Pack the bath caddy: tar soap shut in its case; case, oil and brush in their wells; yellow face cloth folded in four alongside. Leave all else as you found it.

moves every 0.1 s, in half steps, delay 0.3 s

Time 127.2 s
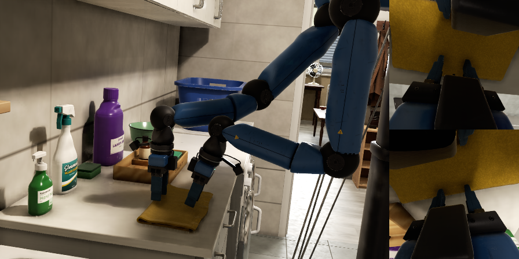C510 R482609566501600500479500402048e551532600 L505609561471595506521500598048e594560522

R498518500 L502512500
R500518500 L502512500
R500516500 L500512500
R500514500 L500510500
R502510502 L500510500
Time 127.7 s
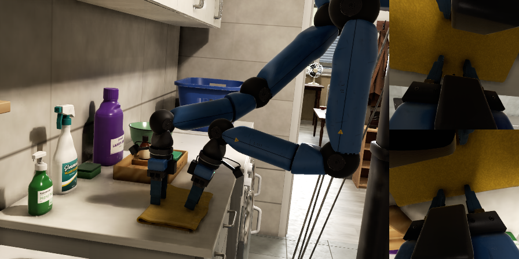C510 R481612566501600500478500402048e550530600 L506612561471595506521500598048e594560522

R502506502500500500500 L500508500
hold
hold
hold
R502508502 L500506500
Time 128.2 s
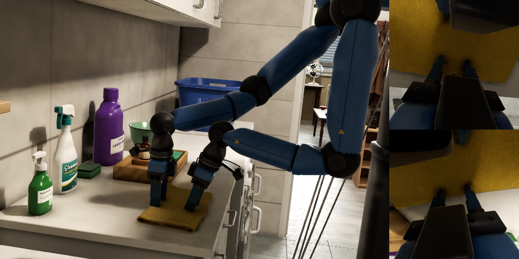C510 R481613566500600500479500402048e549529599 L505613561470595506521500598048e594560522

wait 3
R502508502500500500494 L500506500500500498495
hold
L500508500500500500495
hold
L500506500
R500508502
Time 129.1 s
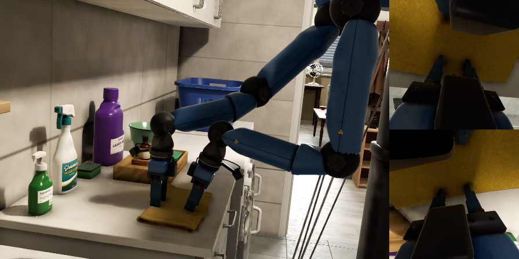C510 R481613566500600500479500402047e549529600 L505613561470595506521501598043e594560522

R500508502500500498497 L500506500500500498496
hold
L500508498
hold
hold
hold
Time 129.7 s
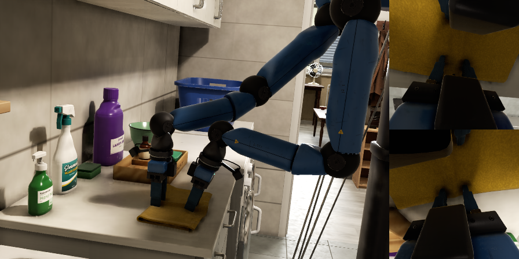C510 R481614566500600499479499402040e549529599 L505613561470595506521501598039e594560522

R502508502502500500495 L500506500500500498496
hold
L500508500
hold
hold
hold
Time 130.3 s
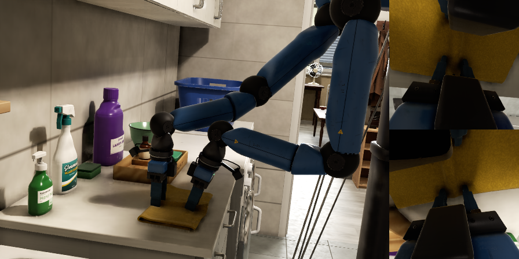C510 R481613566500600500479500402040e549529599 L505613561471595506521500598035e594560522

R502508502500500500496 L500506498500500500495
hold
L500508500
hold
hold
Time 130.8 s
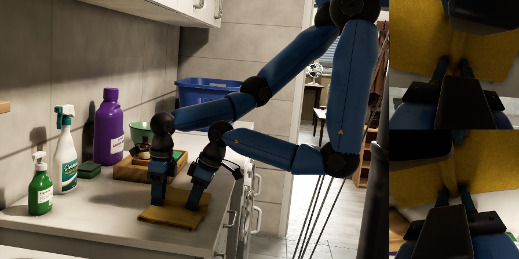C510 R481614566500600500479500402031e549529599 L505613561470595506521500598035e594560522

hold
R500508502500500498495 L500508498500500498496
hold
hold
hold
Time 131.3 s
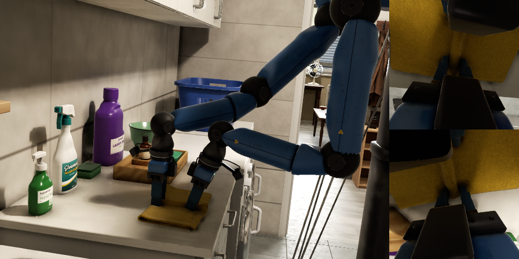C510 R481614566500600500479500402031e550530599 L505613561470595506521500598027e594560522

hold
hold
R502510502502500500496 L502506498500500500496
R502508502
L500508500
hold
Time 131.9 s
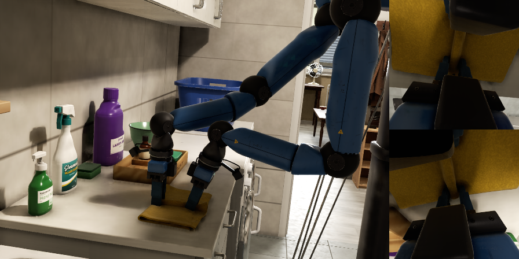C510 R481614566500600500479500402023e549529599 L505613561470595506521500598027e594560522

hold
L500508498
R502510502500500498496 L500508498500500498495
hold
R502508502500500500496
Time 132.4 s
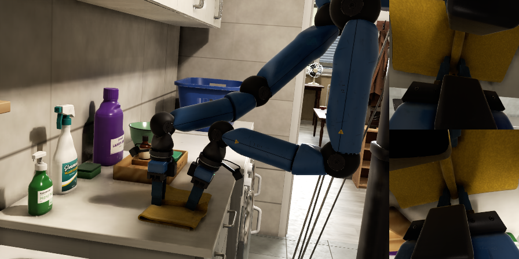C510 R481613566500600500479500402023e549529599 L505613561470595506521500598023e594560522

hold
R502508502500500500494 L502508500500500498496
hold
hold
hold
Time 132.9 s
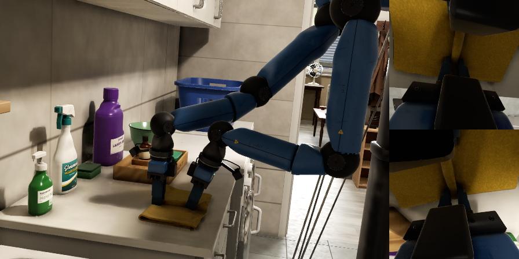C510 R481613566500600500479500402020e549529599 L505613561470595506521500598016e594560522

R500508502500500498492
hold
L500508498500500500494
hold
hold
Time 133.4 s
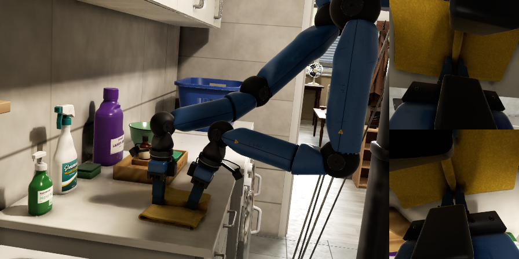C510 R481613566500600499479499402011e549529599 L505613561470595506521500598016e594560522

R502508502
R502508502502500500504
hold
R500508502500500500497 L502508500500500498496
hold
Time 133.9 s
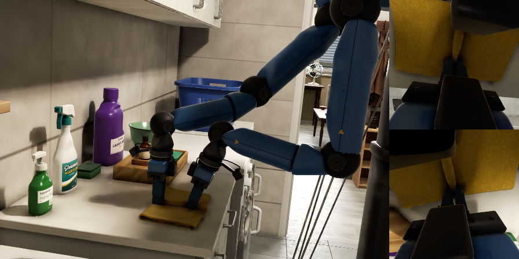C510 R481613566500600499479499402011e549529600 L505613561470595506521500598012e594560522

hold
hold
hold
hold
L500508498500500498495
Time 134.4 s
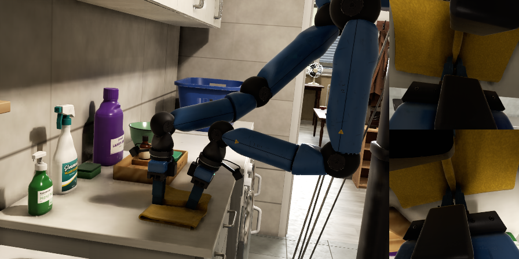C510 R481613566500600499479499402010e549530600 L505613561470595506521500598011e594560522

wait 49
R502506502502500498495
hold
R500508502
hold
L502508500
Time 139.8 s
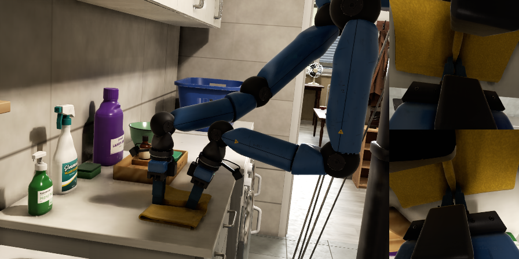C510 R481613566500600500479500402010e549529599 L505613561470595506521500598008e594560522

hold
hold
R502510502
R502508502
hold
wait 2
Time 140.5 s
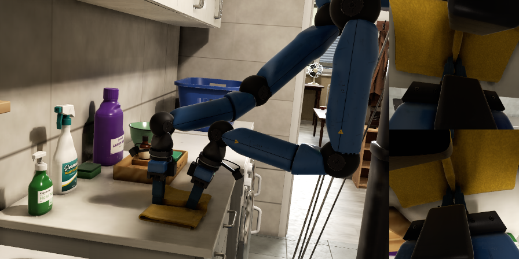C510 R481613566500600500479500402009e549529599 L505613561470595506521500598008e594560522

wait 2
R503504504 L502506498
R503498504500502500500 L502502498
R501492504 L502494498
R500486502 L500486498500500498500
R500480500 L500482500
R500478500 L502478500
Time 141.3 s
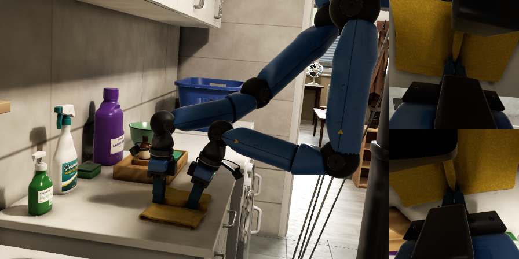C510 R482613566500600500478500402008e550530600 L505612561471595506521500598008e594560522

R500476500 L502476500
R500476500 L502478500
R500476500 L500478500
R500476502 L500478500
R500478500 L500478500
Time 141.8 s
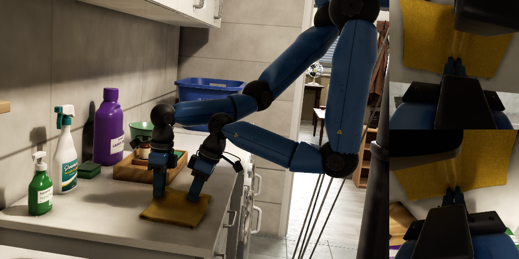C510 R481607566500600500478500402008e552532601 L505606561471596506521500598008e594560522

R500480500 L500480500
R500486500 L500484500
R500492500 L500488500
hold
R500498500
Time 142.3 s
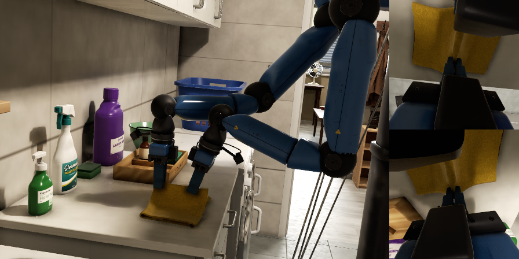C510 R481601566500600500478500402008e553534601 L505601561471596506521500598008e593560523

hold
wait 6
R500494500 L502492502500502500500
R500486500 L502484502
R500478500 L500478502
R500472500 L500470502
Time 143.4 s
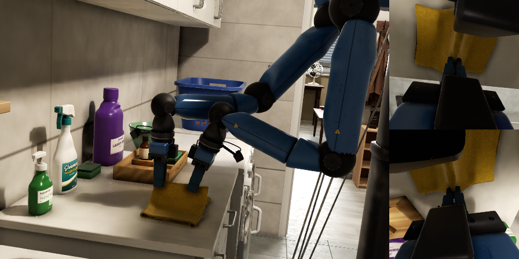C510 R481600566500600500478500402008e553534601 L505600561471596506522500598008e592560523

R498466500 L500464502
R498464500 L502464500500502500500
R499464504500502500500 L502464500
R499464506500504500500 L500464500500502500500
R499464506500506500500 L498466502500506500500
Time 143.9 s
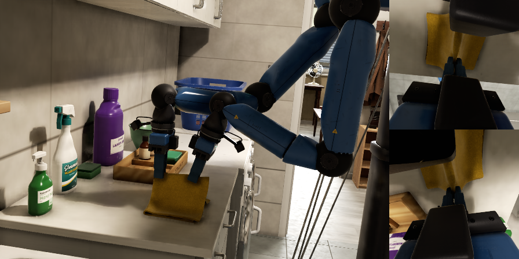C510 R481593566500600500478500402008e553534601 L505592561471596506523500597008e591560524

R497464509498506500500 L498468502500508500500
R496468511498508500500 L496468503498508500500
R494470511498512500500 L494470503498510498500
R494472513498514502500 L494472503498512500500
R494474515498514502500 L494474501498512500500
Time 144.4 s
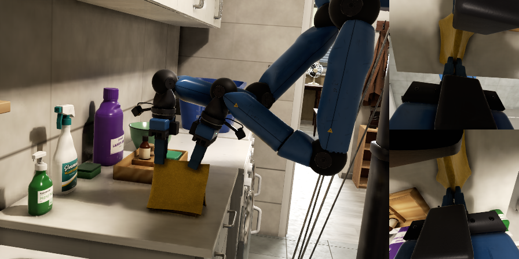C510 R481583568500600499474499403008e553534602 L505582561471595508527501596008e588560525

R496480513500510500500 L494480503498510500500
R497486507500508500500 L496486503498508500500
R499494504
L500496500
L500498500
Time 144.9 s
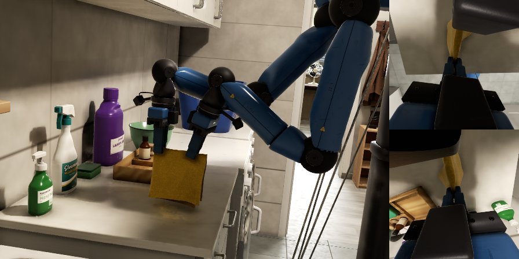C510 R480576571500600497464497407008e552534604 L503576562471595509537503593008e583559528

hold
hold
hold
hold
hold
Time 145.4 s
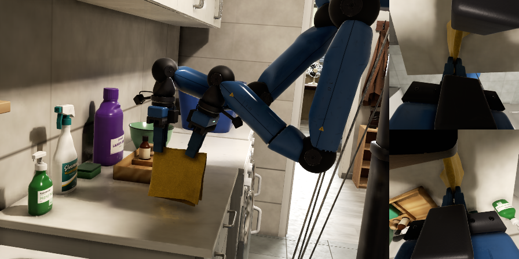C510 R480576572500600497463497407008e552534604 L503575562471595509538503593008e582559528

hold
hold
hold
hold
hold
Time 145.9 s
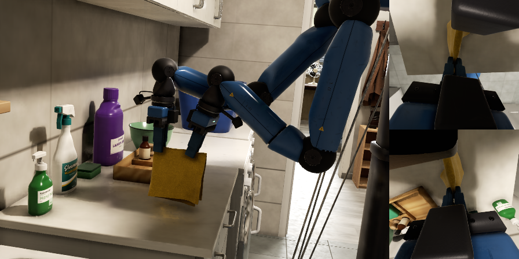C510 R480576572500600497463497407008e552534604 L503575562471595509538503593008e582559528

R499494504498506502500 L498498500498504500500
R498490511496510503500 L494498503498510500500
R497488519496516503500 L491494507496516501500
R494488525496520503500 L487490510494518503500
R492488528494522503500 L485488510494520503500
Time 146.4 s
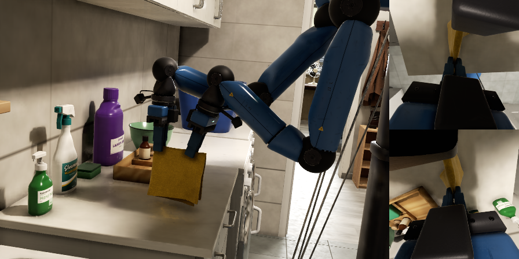C510 R479575572498600496461496408008e552534604 L502575562471595508540504592008e581559528

R492486528494522503500 L481486511494522503500
R492486528494524503500 L482484513494524503500
R494486527494524503500 L484484513494524503500
R494486529495524505500 L482486513495524505500
R494488527495524505500 L482488515495524505500
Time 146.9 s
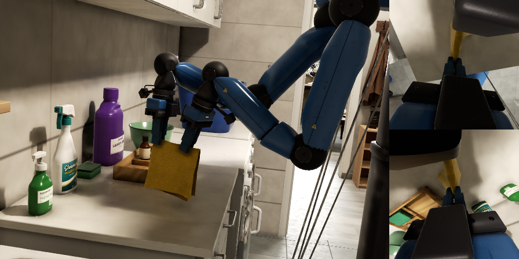C510 R477571579495600492444491418008e553536609 L498572565471595509556509582008e577558531

R494490529495522505500 L482488517495522505500
R496492529495522507500 L482490517495522507500
R496494529493524507500 L480492515495522507500
R496492529493524507500 L480492515495522507500
R494490527495522507500 L480492517495524509500
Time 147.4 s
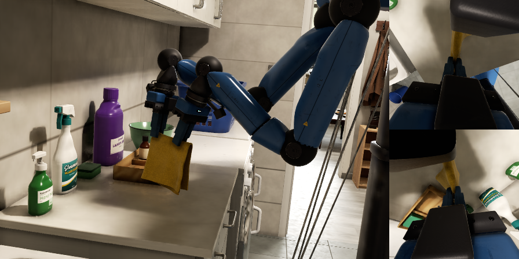C510 R476568587488599489428484432008e554538613 L492568569469594511572516567008e571557533

R494492527495522507500 L480492517495524509500
R494492529495524509500 L480494517495522507500
R496492529497524509500 L481494519495522507500
R496494529497522509500 L481492521495522509500
R496494529495522509500 L479492523497522509500
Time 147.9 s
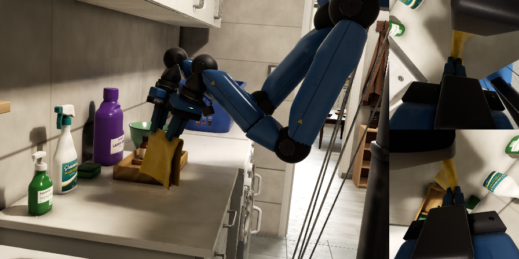C510 R474566595479597487417475451008e557542618 L487567574465593514584525549008e567556536

R497494531497524509500 L478494526497522509500
R495496533497524509500 L478494526497524509500
R495496535497522509500 L478496528497524509500
R496496537497522509500 L479496532499522508500
R494496537499524508500 L477496534499522508500
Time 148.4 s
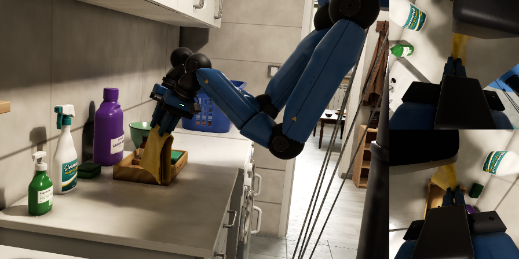C510 R473564603468594490410467471008e561545621 L480565580461590518590533530008e564554538

R493498535499524508500 L475498534500522510500
R496498537499522508500 L475498534500524510500
R496498537499522508500 L477498534499524508500
R494498537500524510500 L477498534499522508500
R493498535500524510500 L477498534500522510500
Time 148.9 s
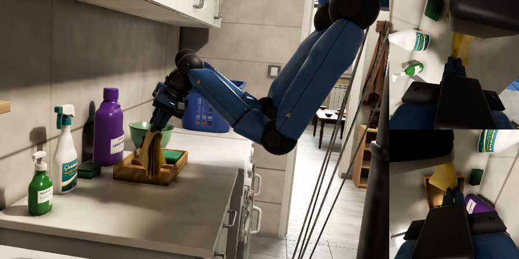C510 R471564614460591496409459491008e564547624 L473565590459587526591540509008e559552541

R496498537501522508500 L479498536501522508500
R494498539501520508500 L480498538501518508500
R492498542501516506500 L482498541501514506500
R491498546501510504500 L485500545501512504500
R490500550501506504500 L485500549501506504500
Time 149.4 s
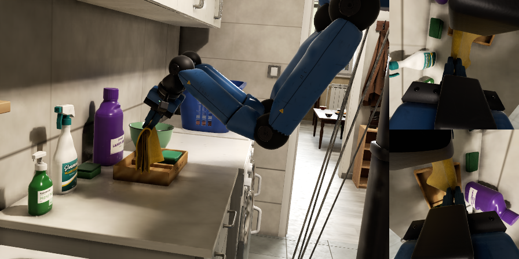C510 R469563624452588505413452510008e567549626 L467564600458584535588547490008e555550544

R488502553501504504500 L486500553501502504500
R488500554 L488502554
R488500554 L488502554500500502500
R488502554500500502500 L486500555500500502500
R488502554 L486500553
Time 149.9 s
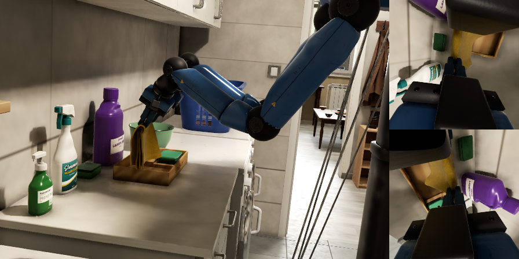C510 R466564637450586509415449516008e567549630 L462565613458582538585550484008e550545550

R490502552500502502500 L488500551500500502500
R491502546 L489498544
R493500533 L493498533500500502500
R495500521 L497500523
R498500511500502502500 L500500510
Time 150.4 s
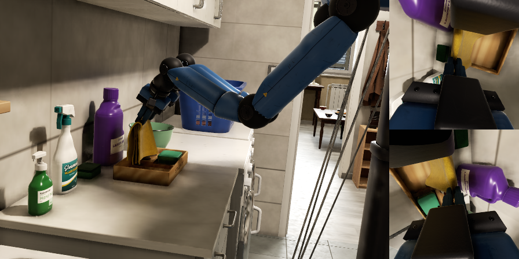C510 R462565652449586509416448516008e565547636 L458565628457582538584551485008e545539558

R500498502
R502498500500500502500 L502500500
hold
L502500500498500502500
hold
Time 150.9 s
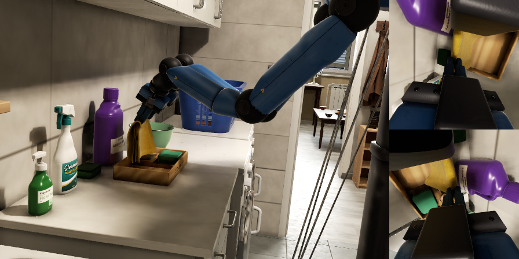C510 R461565656448585509416448516008e564547638 L457565632457582539584552485008e543536562

hold
hold
hold
L500498498
hold
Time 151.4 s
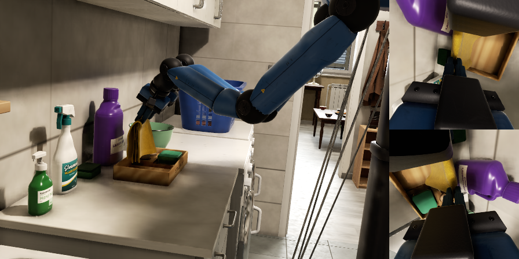C510 R461565657448585509416447516008e564547638 L457565633456581538584552485008e544536562

hold
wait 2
L500498498
R496500501 L496498499
R490500502500500502500 L488498502500502502500
R480500503501500504500 L478500503501502504500
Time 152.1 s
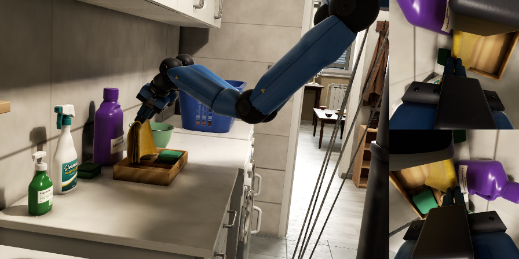C510 R461565656448585509416447516008e564547638 L457565632456581538584552485008e544536562

R467502507501500506500 L467500507501500506500
R459502509501500506500 L459500509501500508500
R457502509501502508500 L457500509501500508500
R457500509501502508500 L459502507501500508500
R459500507503500508500 L460500506501500508500
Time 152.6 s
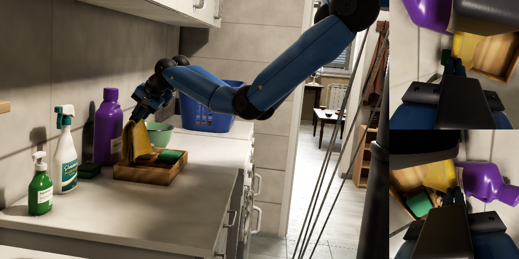C510 R455566657446584509418445515008e561545638 L451565634454580539582555485008e541534563

R464498506503500508500 L466500505501500506500
R476500504 L476498504501500506500
R488500502 L486498502
R496498501
R500498500500500502500
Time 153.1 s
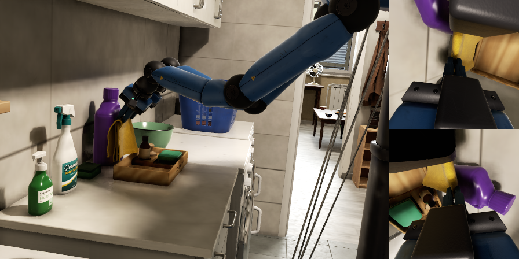C510 R444566659441580511421440514008e555540639 L440566635449577539579560485008e535527565

hold
hold
hold
hold
hold
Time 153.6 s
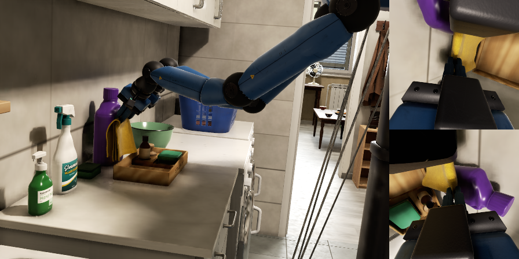C510 R443566659441580511421440514008e554540640 L439566635448576540578561485008e534525565

hold
hold
hold
R500498500
hold
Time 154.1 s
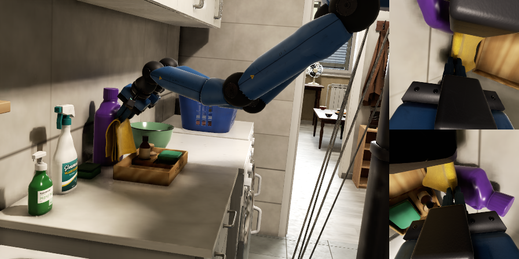C510 R443566659441580511421440514008e554540640 L439566635448576540578561485008e534525565

hold
R502502500498500502500 L500502500
R504506499 L502506502
R506512499 L504512501
R506516499 L506518499
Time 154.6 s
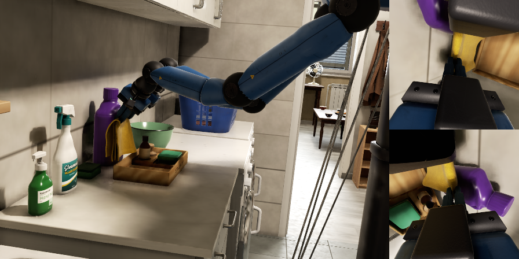C510 R443566659441580510421440514008e554540640 L439566635448576540578561485008e534525565

R508518499500500502500 L508518499
R510520498 L510518498
R512520498 L512518498
R512518498 L512516500
R512516500 L512516500
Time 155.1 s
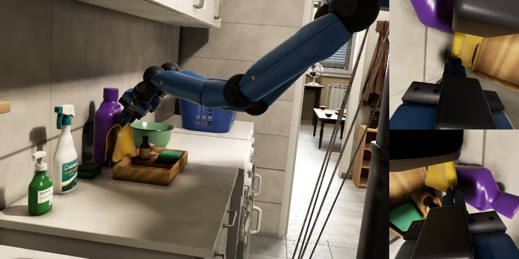C510 R445571659440579510422439514008e556541639 L440570636448576540578561485008e535527565

R512514500 L514518498
R516514498 L514518496
R515514496 L514514498
R515514496 L516512498
R517514495 L518512497
